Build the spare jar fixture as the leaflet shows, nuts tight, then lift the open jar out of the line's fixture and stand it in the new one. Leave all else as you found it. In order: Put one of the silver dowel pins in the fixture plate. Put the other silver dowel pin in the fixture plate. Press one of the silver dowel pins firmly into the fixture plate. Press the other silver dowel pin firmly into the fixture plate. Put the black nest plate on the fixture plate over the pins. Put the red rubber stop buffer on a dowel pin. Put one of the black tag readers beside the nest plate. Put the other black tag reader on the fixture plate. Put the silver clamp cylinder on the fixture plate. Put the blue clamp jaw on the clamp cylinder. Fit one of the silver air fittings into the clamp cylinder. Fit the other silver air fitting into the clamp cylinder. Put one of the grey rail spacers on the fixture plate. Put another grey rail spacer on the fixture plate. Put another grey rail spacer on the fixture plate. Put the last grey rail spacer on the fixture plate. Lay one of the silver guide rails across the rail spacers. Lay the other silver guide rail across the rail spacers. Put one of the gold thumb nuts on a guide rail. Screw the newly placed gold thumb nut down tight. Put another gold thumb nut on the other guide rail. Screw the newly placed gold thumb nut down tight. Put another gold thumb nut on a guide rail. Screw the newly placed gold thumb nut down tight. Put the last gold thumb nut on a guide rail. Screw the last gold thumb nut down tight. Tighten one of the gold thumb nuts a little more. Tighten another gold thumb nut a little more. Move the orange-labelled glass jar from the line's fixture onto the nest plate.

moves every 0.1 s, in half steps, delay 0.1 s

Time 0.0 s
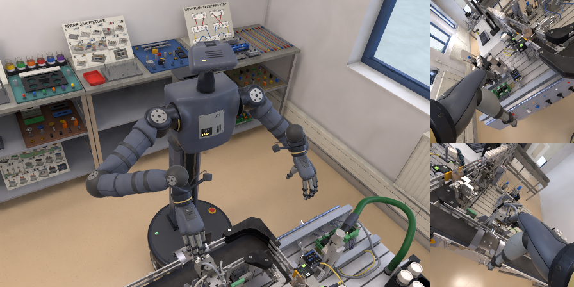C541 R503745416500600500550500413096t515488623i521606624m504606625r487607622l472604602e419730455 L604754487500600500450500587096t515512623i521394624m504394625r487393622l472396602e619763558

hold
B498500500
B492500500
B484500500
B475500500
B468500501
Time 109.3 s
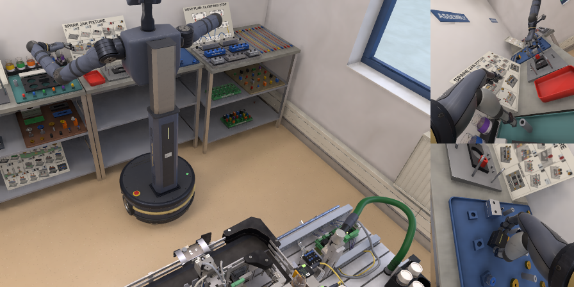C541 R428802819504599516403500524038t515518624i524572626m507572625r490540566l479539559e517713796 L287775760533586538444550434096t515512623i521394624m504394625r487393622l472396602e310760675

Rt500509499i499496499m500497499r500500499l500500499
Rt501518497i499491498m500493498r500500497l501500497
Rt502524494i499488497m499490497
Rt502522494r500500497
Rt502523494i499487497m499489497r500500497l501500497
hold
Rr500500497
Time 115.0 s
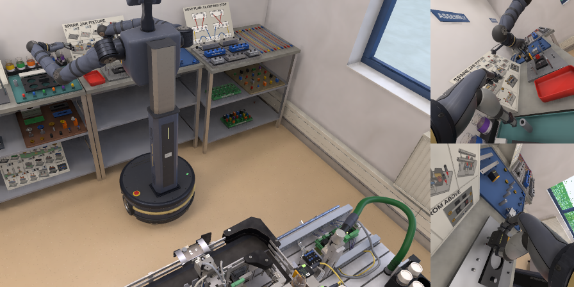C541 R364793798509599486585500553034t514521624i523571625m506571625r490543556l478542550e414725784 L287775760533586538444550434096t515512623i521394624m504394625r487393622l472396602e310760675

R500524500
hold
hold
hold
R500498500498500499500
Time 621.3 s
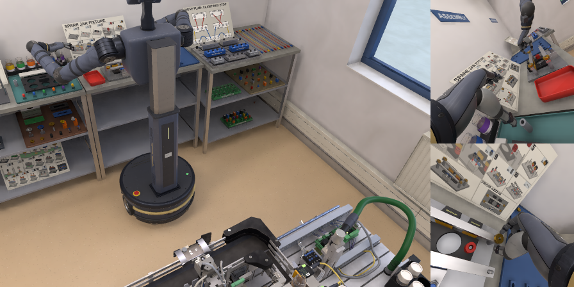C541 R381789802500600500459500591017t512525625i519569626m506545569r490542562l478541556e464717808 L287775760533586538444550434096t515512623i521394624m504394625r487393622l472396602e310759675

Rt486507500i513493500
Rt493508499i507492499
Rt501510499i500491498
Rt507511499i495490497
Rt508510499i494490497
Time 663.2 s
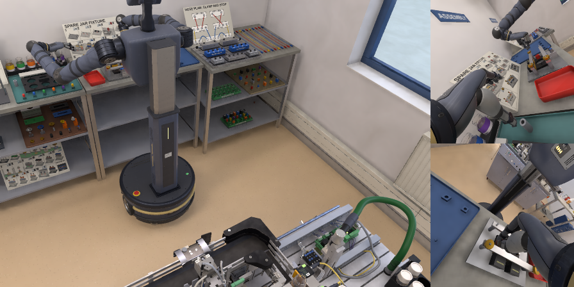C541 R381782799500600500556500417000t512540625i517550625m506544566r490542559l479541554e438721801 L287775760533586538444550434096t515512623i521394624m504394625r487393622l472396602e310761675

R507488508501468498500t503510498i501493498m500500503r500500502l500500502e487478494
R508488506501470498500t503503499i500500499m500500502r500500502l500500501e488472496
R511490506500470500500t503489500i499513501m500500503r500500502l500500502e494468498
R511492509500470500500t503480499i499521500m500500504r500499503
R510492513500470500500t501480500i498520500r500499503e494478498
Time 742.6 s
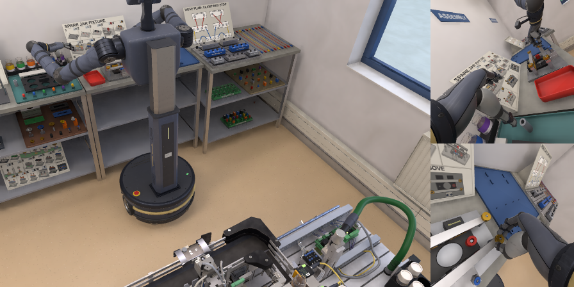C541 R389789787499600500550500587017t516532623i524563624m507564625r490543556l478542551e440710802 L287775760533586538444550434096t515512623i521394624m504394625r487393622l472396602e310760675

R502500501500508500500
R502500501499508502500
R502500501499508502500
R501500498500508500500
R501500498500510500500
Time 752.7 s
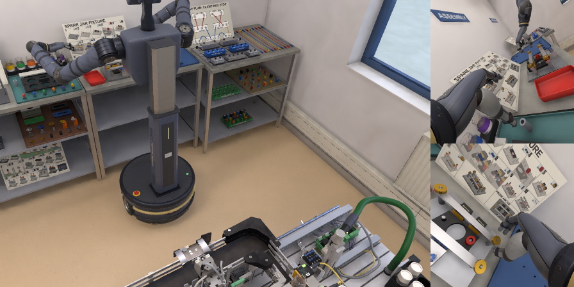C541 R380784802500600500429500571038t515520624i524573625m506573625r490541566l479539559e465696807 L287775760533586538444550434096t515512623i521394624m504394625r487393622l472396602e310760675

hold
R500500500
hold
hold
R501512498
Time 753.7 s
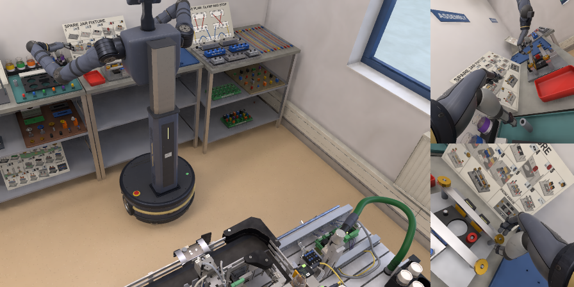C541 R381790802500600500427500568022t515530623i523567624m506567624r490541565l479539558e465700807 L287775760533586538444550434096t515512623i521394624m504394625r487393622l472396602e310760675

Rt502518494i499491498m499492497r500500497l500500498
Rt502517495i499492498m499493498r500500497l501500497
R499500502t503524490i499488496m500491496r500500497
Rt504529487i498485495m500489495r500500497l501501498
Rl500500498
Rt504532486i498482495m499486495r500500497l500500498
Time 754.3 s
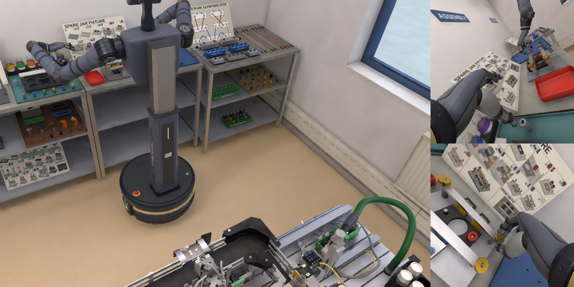C541 R381790802500600500427500568017t515532623i524565624m506564623r490541561l479539555e465700807 L287775760533586538444550434096t515512623i521394624m504394625r487393622l472396602e310760675

Ri498481494r500501497l500500498
Rt504532485l500501498
Rr500501498l500501498
hold
Rr500501498l500501499
hold
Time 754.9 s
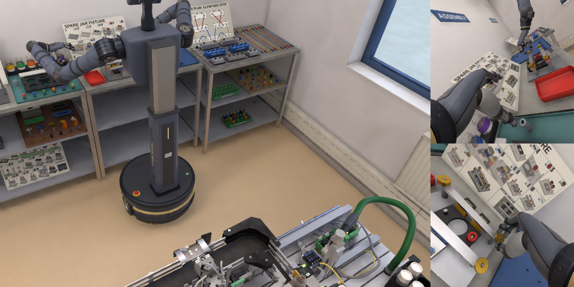C541 R381790802500600500427500568016t515532623i525564625m505562623r490542557l478541552e465700807 L287775760533586538444550434096t515512623i521394624m504394625r487393622l472396602e310760675

R499500502500502500500
R497500500500508500500
R497500500500516500500
R499500502500520500500
R499502502500520500500t507533485r500501499l500501499
R499500502500520500500
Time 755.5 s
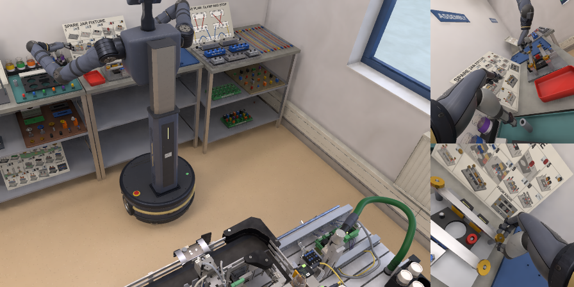C541 R381790802500600500436500577016t513532623i525564625m505562623r490542556l478541551e463701807 L287775760533586538444550434096t515512623i521394624m504394625r487393622l472396602e310760675

R499500502500520500500 L500500500
R499500502500520500500
R500500500501520498500
R499500502501520498500t510532485i495482493
R499500502500520500500
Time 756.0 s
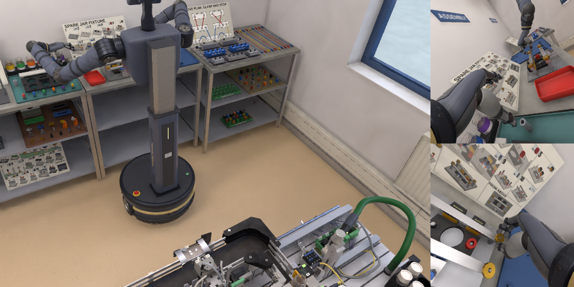C541 R381790802500600500451500587015t511533623i525564625m505563624r490543555l478542550e459702807 L287775759533586538444550434096t515512623i521394624m504394625r487393622l472396602e310760675

R499498502500520500500
R500498500500520500500t512532484
R500500500500520500500
R499500502500520500500
R499500502500516500500
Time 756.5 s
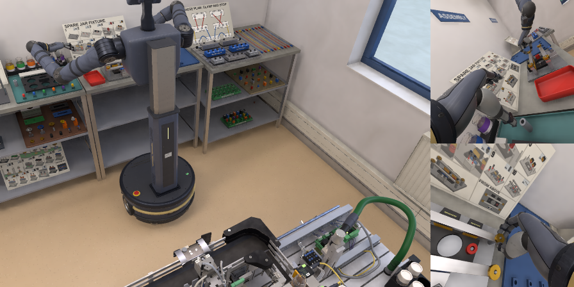C541 R381790802500600500468500595016t511533623i523564625m505562623r490543555l478542550e455704806 L287775759533586538444550434096t515512623i521394624m504394625r487393622l472396602e310760675

R500500500500510500500t513533484
R500500500500508500500
R500498500500508500500
R500498500500508500500
R500500500500506500500
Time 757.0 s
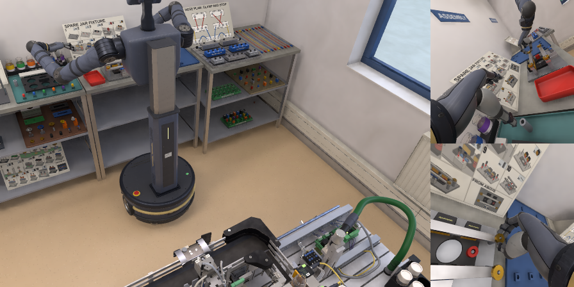C541 R381790802499600500476500597016t511533623i523564625m505562623r490543555l478542550e453704806 L287775760533586538444550434096t515512623i521394624m504394625r487393622l472396602e310760675

R500500500500506500500
R500498500500508500500t514533484i498481493
R500500500498508499500
R500500500498508499500
R500500500500508500500t514533484i496480492
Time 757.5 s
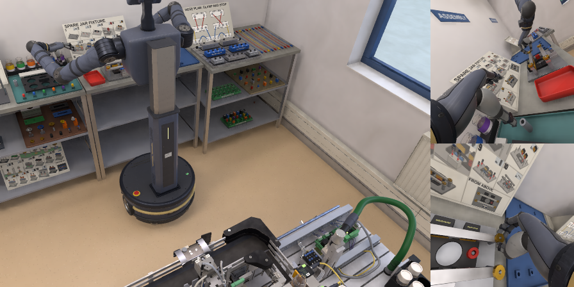C541 R381790802500600500482500598015t512533623i525564625m505562623r490543555l478542550e452705806 L287775760533586538444550434096t515512623i521394624m504394625r487393622l472396602e310760675

R500500500500510500500
R500500500500514500500
R502500501501518498500
R503500500500520500500
R502500501500520500500
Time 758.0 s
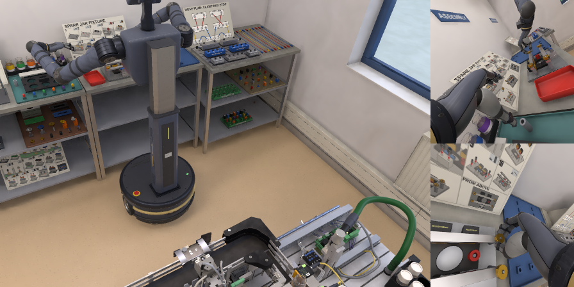C541 R380790802500600500493500600016t516532623i524564625m505563624r490543555l478542550e449706805 L287775759533586538444550434096t515512623i521394624m504394625r487393622l472396602e310760675

R502500501500522500500
R502500501500520500500
R502500501500516500500
R502500501500512500500
R502500501500508500500
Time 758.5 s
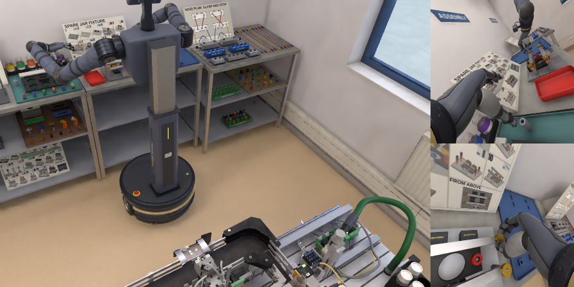C541 R380790802499600500509500600016t516532623i524564625m505563624r490543555l478542550e446707804 L287775759533586538444550434096t515512623i521394624m504394625r487393622l472396602e310760675

R502500501500508500500
R502500501500508500500
R502500501500508500500
R502498501500508500500
R502498501500508500500
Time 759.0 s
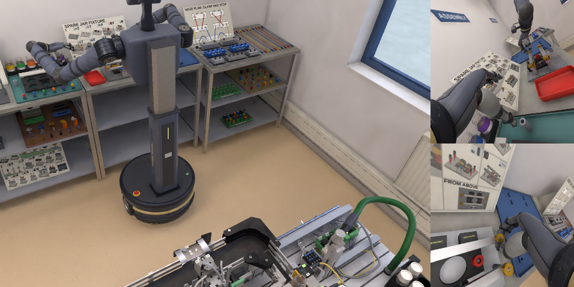C541 R380790802499600500515500599016t516532623i524564625m505563624r490543555l478542550e445708804 L287775759533586538444550434096t515512623i521394624m504394625r487393622l472396602e310760675

R502500501500508500500
R503500503500510500500
R503500503500510500500
R503500503500510500500
R503500503500514500500
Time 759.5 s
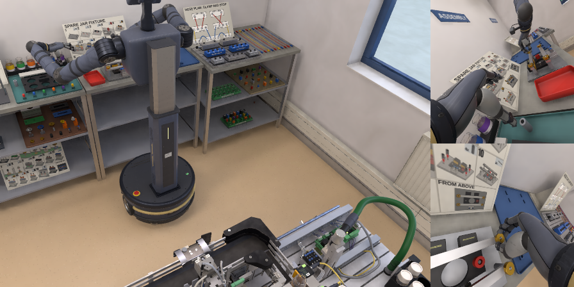C541 R380790802499600500522500598016t515532623i524564625m505563624r490543555l478542550e444709803 L287775759533586538444550434096t515512623i521394624m504394625r487393622l472396602e310760675

R503500503500518500500
R503500503501520498500
R503498503500522500500
R503498503500522500500
R504500501500522500500
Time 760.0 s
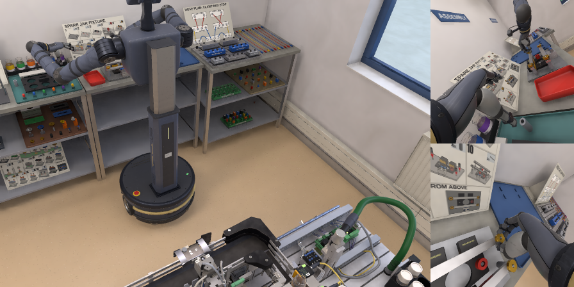C541 R380790802499600500537500593016t514532623i524564625m505563624r490543555l478542550e441710802 L287775759533586538444550434096t515512623i521394624m504394625r487393622l472396602e310760675

R504498501500522500500
R502498501500520500500i496479492m501490496
R500498503500514500500
hold
hold
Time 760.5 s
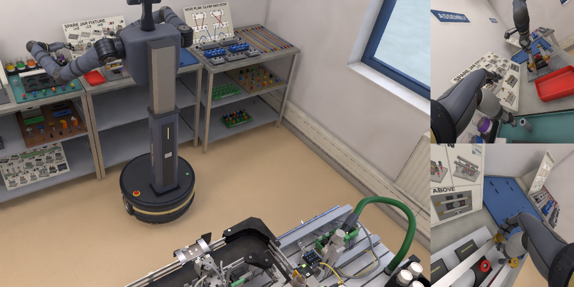C541 R381790802500600500550500586015t514532623i523565625m506561623r490543555l478542550e439712802 L287775759533586538444550434096t515512623i521394624m504394625r487393622l472396602e310760675

R500500500500500500500
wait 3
Rt508521492i498487496m500495498
Rt501504499i500498499m500499499
Rt500499500i500501500m500501500
Rt500498500i500502500m500502500
Rt501497500i499503500m500503500
Rt501493500i500506500m500506500r500499501l500499501
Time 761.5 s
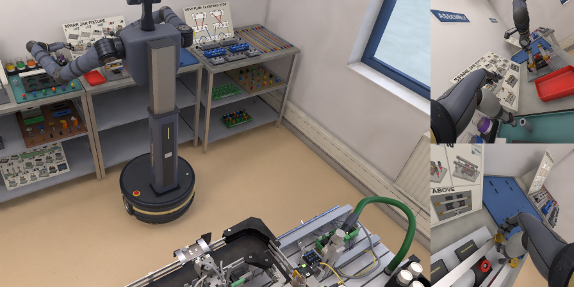C541 R381790802500600500550500586020t513530623i523567625m506563624r490543555l478542550e439712802 L287775760533586538444550434096t515512623i521394624m504394625r487393622l472396602e310760675

Rt502492501i500506500m500507501r500499502l501497503
Rt501495501i501502500r500499505l500499504
R500500500500490500500m500503501r500499504l501498504
R499500502500466500500m500501501r500499506l500499505
R499500504500444500500i500499500r500500504l500500503
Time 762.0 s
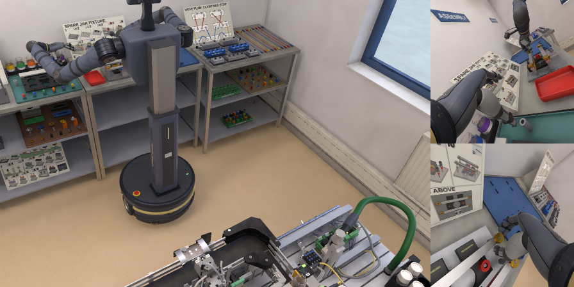C541 R381790802500600500544500590033t515523624i524572625m507570625r490541560l478540555e440711802 L287775760533586538444550434096t515512623i521394624m504394625r487393622l472396602e310760675

R500498503500436500500l500500503
R500498500500436500500r500500502
R501498498500436500500r500499503l501500502
R501500498500436500500r500499502
R500500500499436502500
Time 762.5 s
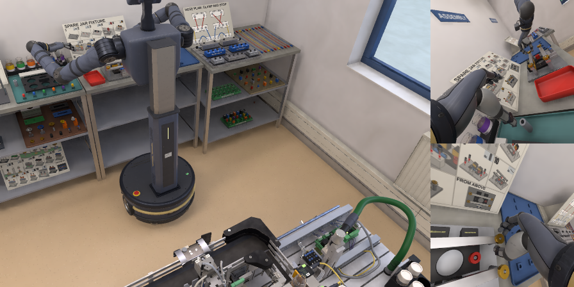C541 R381790802501600500485500599033t515523624i524571625m507571625r490541565l479539559e452705806 L287775759533586538444550434096t515512623i521394624m504394625r487393622l472396602e310760675

R502500501499446502500
R503500500500472500500
hold
R498500499
hold
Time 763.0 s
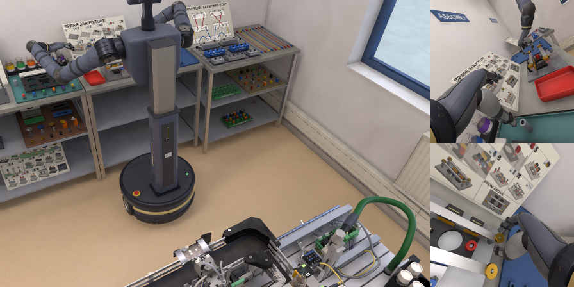C541 R381790802500600500455500590033t515523624i524571625m507571625r490540566l479539559e458703807 L287775760533586538444550434096t515512623i521394624m504394625r487393622l472396602e310760675

hold
hold
Rt500505500i500496500m500495500
R500498497
Rt500505500i500496500m500495500
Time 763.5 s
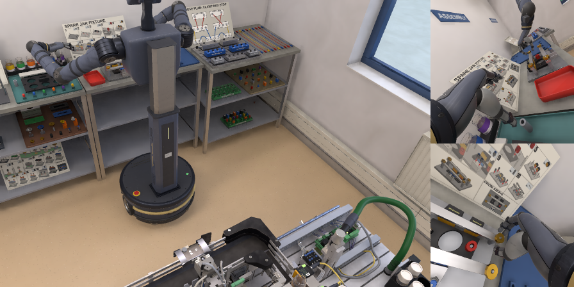C541 R381790802500600500456500590029t515525624i524569625m507568625r490540566l479539559e458703807 L287775760533586538444550434096t515512623i521394624m504394625r487393622l472396602e310760675

Rt500504500i500496500m500495500
Rt500504500i500495500m500500499
Rt500504500i499500500m500500499
Rt500504500i500501500
Rt501507498i499495499m500494499
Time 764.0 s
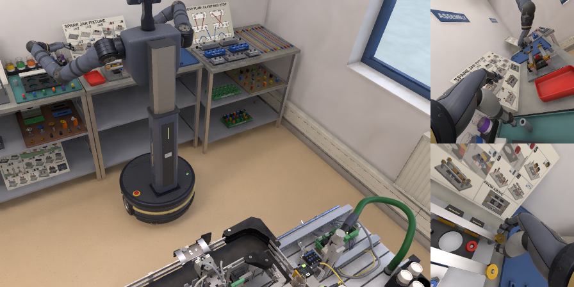C541 R381790802500600500456500590021t515530625i524566626m507567625r490540566l479539559e458703807 L287775760533586538444550434096t515512623i521394624m504394625r487393622l472396602e310760675

Rt502521492i499486496m499486496r500500498l500500498
Rt503527489i498482495m499483494r500500497
Rt503526489l500500497
Rt503527489i497484495r500500497
Rr500500497l501501498
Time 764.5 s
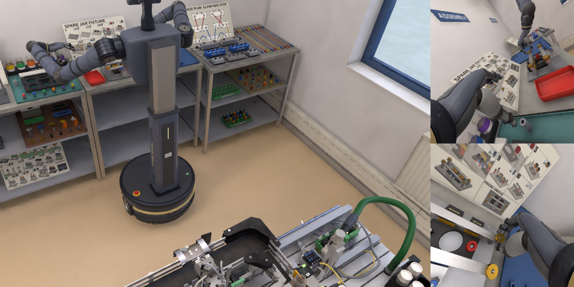C541 R381790802500600500456500590017t515532624i524564626m506564625r490540563l479540557e458703807 L287775760533586538444550434096t515512623i521394624m504394625r487393622l472396602e310760675

R500500497500506500500l501501498
R500500497500512500500r500500497l500501498
R501500498500514500500t503529487i497483494m499484493l500500498
R500498500500516500500t505532485i497481493m499482492r500501497l500500498
R500498500500516500500t506536482i497479492m499480491l500500498
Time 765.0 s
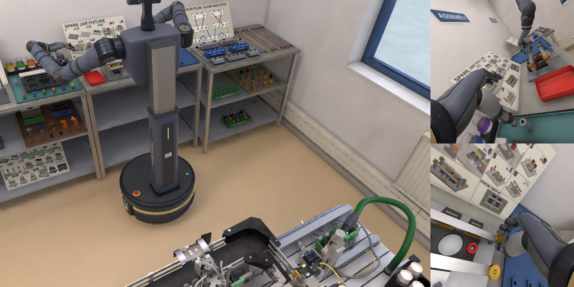C541 R380790801500600500465500594016t513533624i524564625m505564625r490541559l479540553e455704807 L287775760533586538444550434096t515512623i521394624m504394625r487393622l472396602e310760675

R502500501500516500500t507537481i497479491m500480490r499501498l500501498
R503500500500516500500t508537481r499501498
R503500500500516500500l500501499
R503500500500516500500
R503500500500516500500
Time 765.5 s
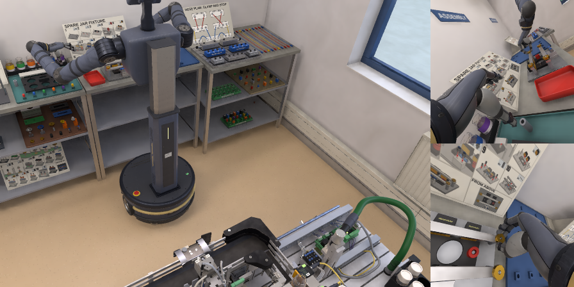C541 R380790802500600500479500598015t511533624i525562625m506564625r490542556l478542551e452705806 L287775760533586538444550434096t515512623i521394624m504394625r487393622l472396602e310760675

R503500500500518500500
R503500500500518500500t512537481m499479490r500501499
R504500501498516499500
R504500501498514499500
R504500501500510500500
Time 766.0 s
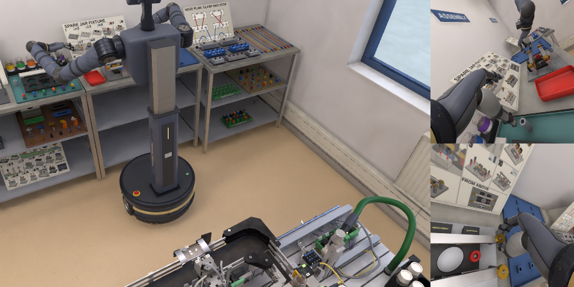C541 R380790802500600500494500600015t510533623i526562625m509565625r490543556l478542551e449707805 L287775760533586538444550434096t515512623i521394624m504394625r487393622l472396602e310760675

Rt514537480m496478489
hold
Rt516538480
Ri494479492m503483492
R502498504500508500500t515536481i494478491
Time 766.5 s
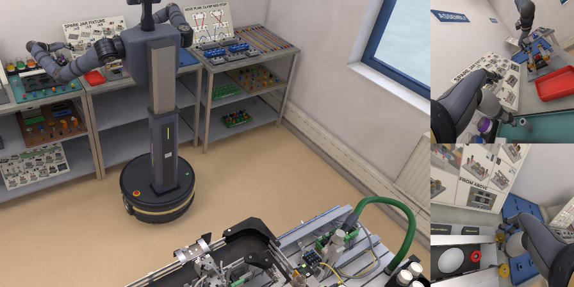C541 R381790801500600500495500600011t511535623i527564625m501559623r490543556l478542551e449707805 L287775759533586538444550434096t515512623i521394624m504394625r487393622l472396602e310760675

R502498504500512500500i493476490m504486494
R497498503500514500500i493474489m502486493
R494498501500514500500
R494498501500514500500i499474489m500489494
R492498501502514501500
